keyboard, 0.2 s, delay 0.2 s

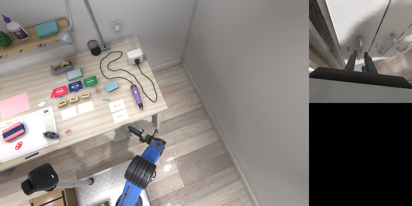R -194 1421 310, -82 27 50, 12 94 -32, 30. Camera 1471, 0 94 35, 100 0 0

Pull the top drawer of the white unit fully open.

> a2 w1
